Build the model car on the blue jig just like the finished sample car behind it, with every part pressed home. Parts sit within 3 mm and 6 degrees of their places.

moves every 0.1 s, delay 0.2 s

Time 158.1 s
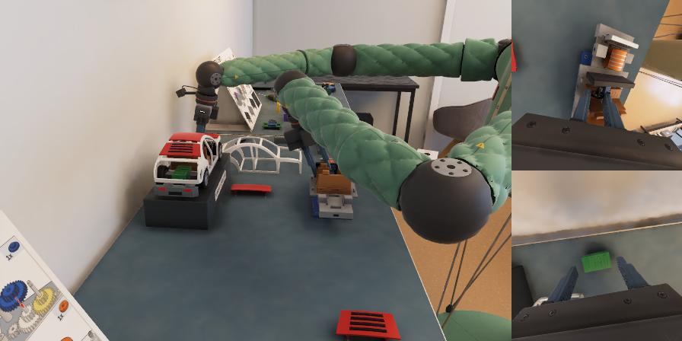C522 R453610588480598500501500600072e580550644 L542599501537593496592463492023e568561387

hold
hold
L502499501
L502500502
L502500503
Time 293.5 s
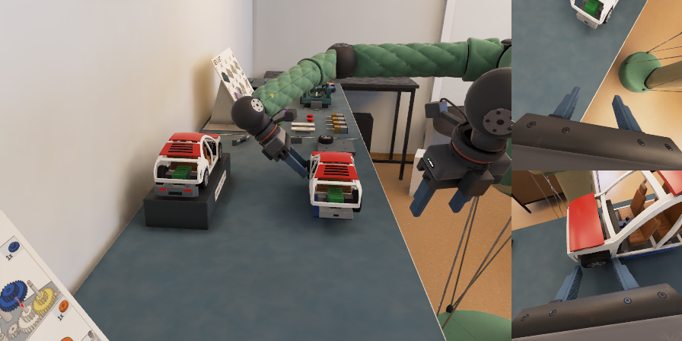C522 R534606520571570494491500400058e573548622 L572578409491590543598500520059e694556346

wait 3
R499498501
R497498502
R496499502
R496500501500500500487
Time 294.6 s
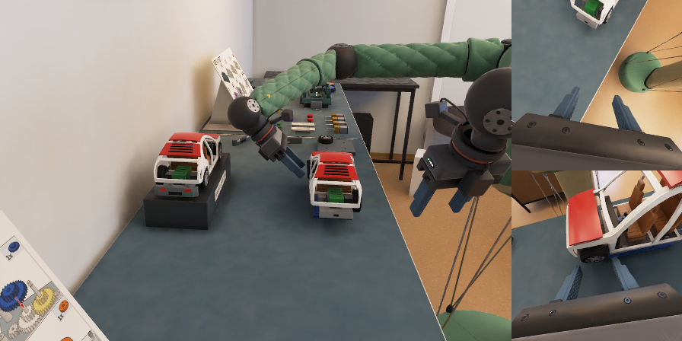C522 R532607520571570493490500400049e572548621 L572578409491590543598500520059e694556346

hold
hold
hold
R502499500
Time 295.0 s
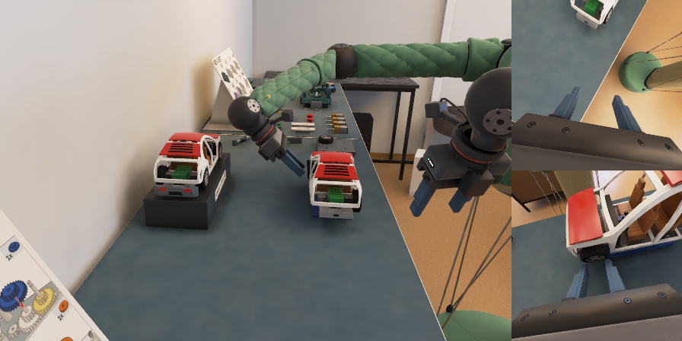C522 R532607520570571494490500400030e572548621 L572578409491590543598500520059e694556346

R503498500
R504498501
R504498501
hold
R503498501
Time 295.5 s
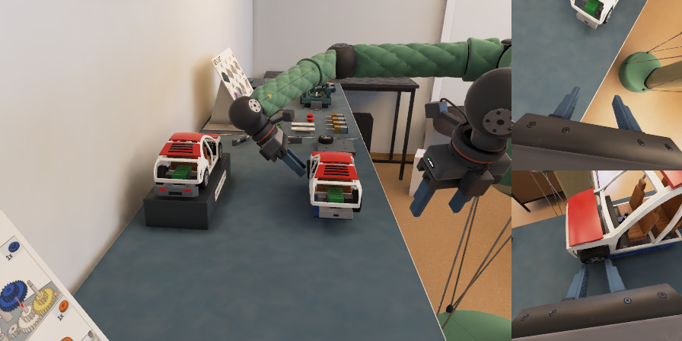C522 R532607520570571494490501400030e572548621 L572578409491590543598500520059e694556346

R503497501
R503497500
R503497500
R503498500
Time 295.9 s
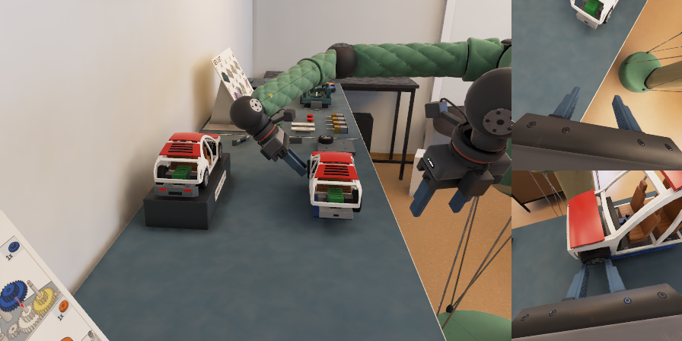C522 R533606520570571494490500400030e573548622 L572578409491590543598500520059e694556346

R503498500
hold
R503498501
R504499500
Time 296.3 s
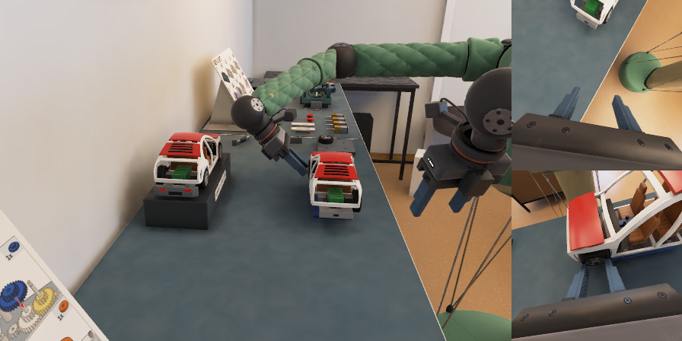C522 R534606520570571494490500400030e573547622 L572578409491590543598500520059e694556346

R505499500
R505500500
R506500500
hold
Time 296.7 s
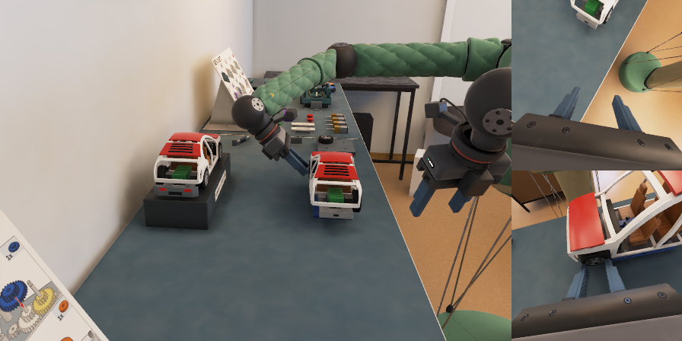C522 R534606520570571493490500400030e573547623 L572578409491590543598500520059e694556346

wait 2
R502499500
R497498501
R493496503
R490495506
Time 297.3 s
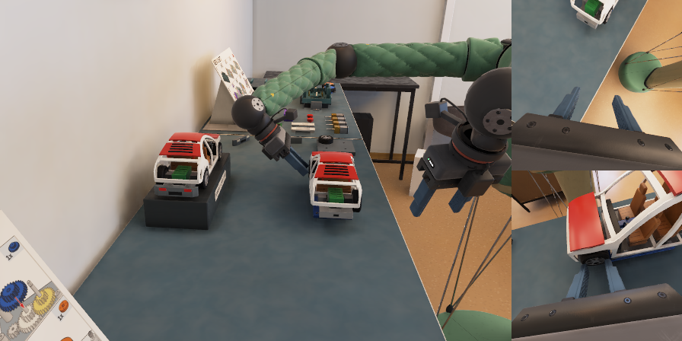C522 R534606520570571494490500400030e573547623 L572578409491590543598500520059e694556346

R494494512
R498492518
R501490525
R503488529499500501504
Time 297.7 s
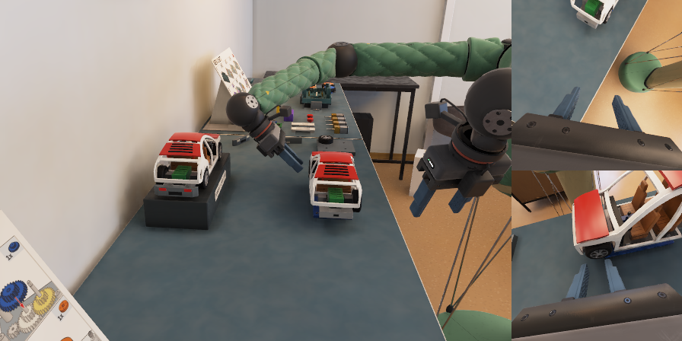C522 R530605523570571493490500400030e573547622 L572578409491590543598500520059e694556346

R505490530497499503500
R507492529495497505500
R510495527493496508500
R512497527491495512500
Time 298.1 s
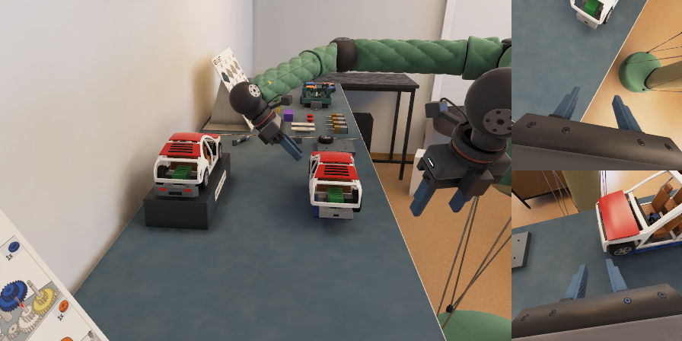C522 R531601535568573492492497400034e575544634 L572578409491590543598500520059e694556346

R513498526490495513500
R513497526489495513503
R513498525489494513500
R512498525490494513505
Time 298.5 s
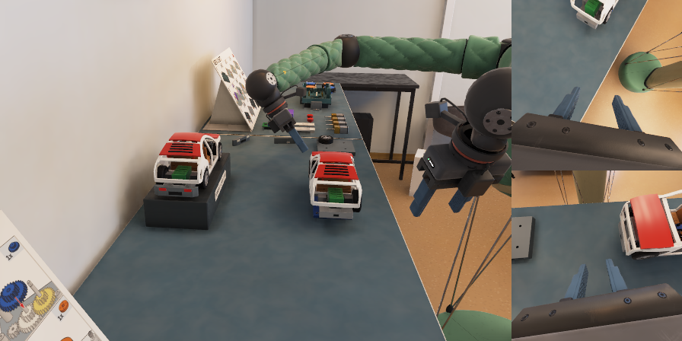C522 R536600547556582486500483401034e582543651 L572578409491590543598500520059e694556346

R512498525491494513500
R512497525491494514500
R513497525491494514500e525501534
R513497525492493514504
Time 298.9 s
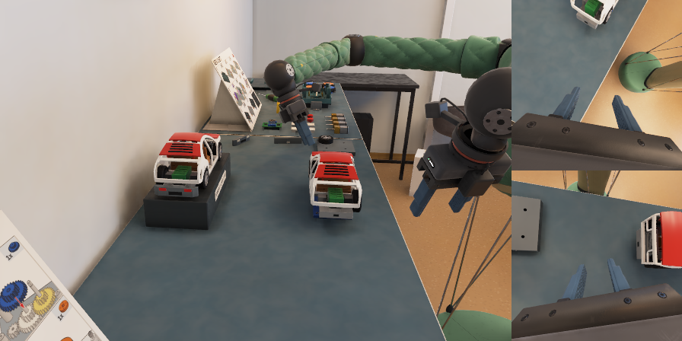C522 R541600557540589478514470406039e592544669 L572578409491590543598500520059e694556346

R512496524492493514500
R512496525492494514500
R512497525493494514500
R512497526493493515504
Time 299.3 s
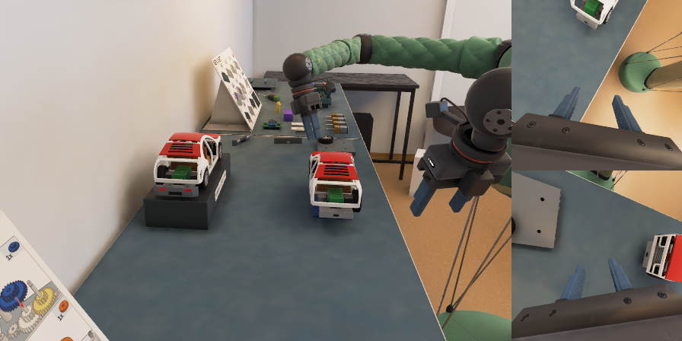C522 R546599568523592470531463412043e605545685 L572578409491590543598500520059e694557346

R512497526494493515500
R512497526494494515500
R513496525494494515500
R513496525495493515504
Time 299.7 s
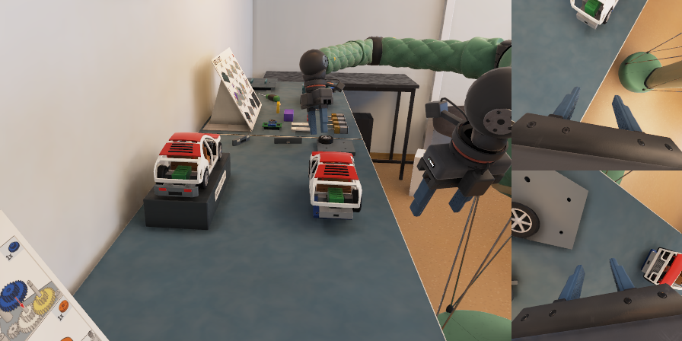C522 R550598579506592462547464420047e620548699 L572578409491590543598500520059e694557346

R513497526495493516500
R512496526495494516500
R513495525496494516500e543506521
R513495525496494516504
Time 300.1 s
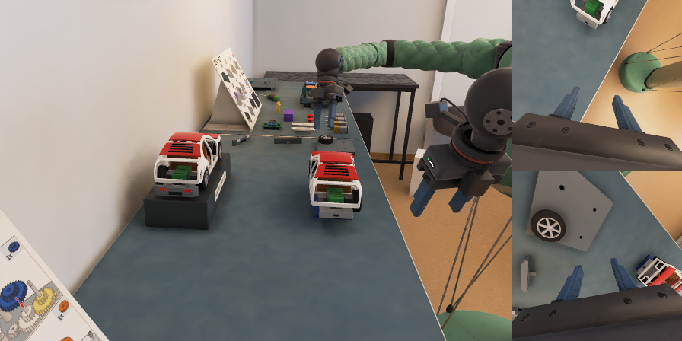C522 R555597590489588455563471428051e639552711 L572578409491590543598500520059e694557346

R513495526497494517500
R512496525497495516500
R512496524497495515500
R511496522498496514503
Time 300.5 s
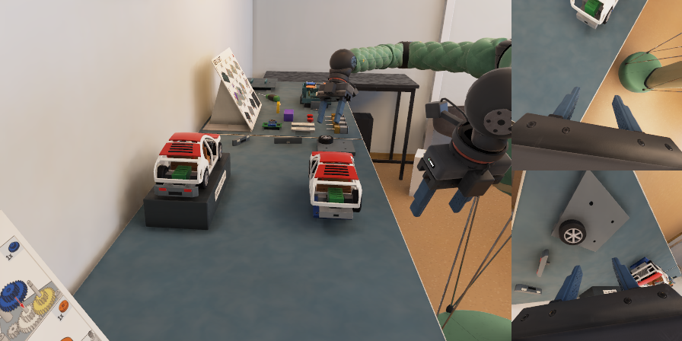C522 R560595601472581449574484435055e659555720 L572578409491590543598500520059e694556346

R509499517498496511500
R505503513498497508500
R502510509499498506500e513503502
R500515505499499504500
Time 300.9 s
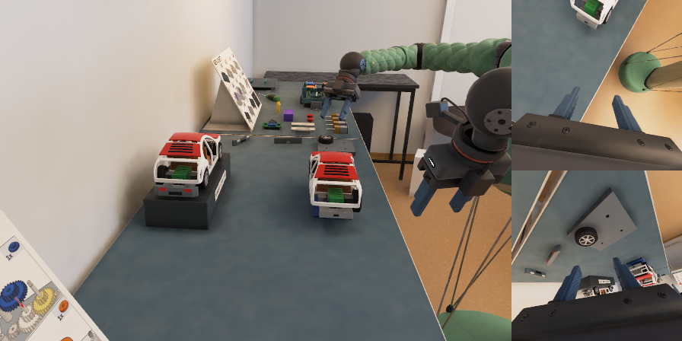C522 R564595609461573444580497440058e676557725 L572578409491590543598500520059e694556346

R498519502
R497521500
R497517499
R499511500
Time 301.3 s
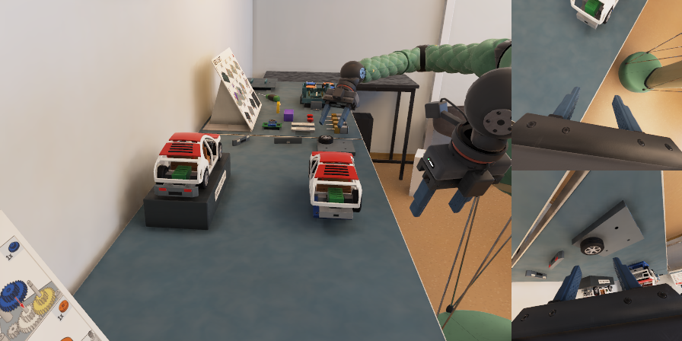C522 R563602610459571442581500441058e680559726 L572578409491590543598500520059e694556346

R500505500
hold
hold
hold
